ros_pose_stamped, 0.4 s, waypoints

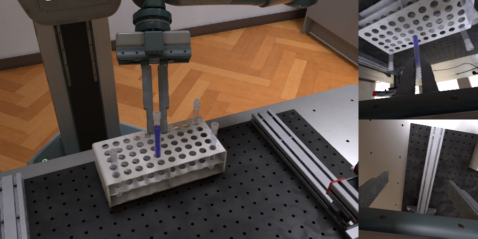R 693 -276 209, 0 0 -100, 0 100 0, 128. L 639 44 129, 68 -21 -71, 29 96 0, 11. Camera 1113 -114 555, -71 30 -63, 37 93 2
right_pose: {position: {x: 0.6928, y: -0.2758, z: 0.2090}, orientation: {x: 0.000, y: -1.000, z: 0.000, w: 0.001}}
right_gripper: {position: 0.1280}
left_pose: {position: {x: 0.6386, y: 0.0438, z: 0.1288}, orientation: {x: 0.135, y: 0.914, z: -0.057, w: 0.378}}
left_gripper: {position: 0.0113}

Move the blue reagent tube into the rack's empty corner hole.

right_pose: {position: {x: 0.6928, y: -0.2760, z: 0.2089}, orientation: {x: 0.000, y: -1.000, z: 0.000, w: 0.000}}
left_pose: {position: {x: 0.6269, y: 0.0283, z: 0.1749}, orientation: {x: 0.135, y: 0.914, z: -0.057, w: 0.379}}
left_gripper: {position: 0.0075}
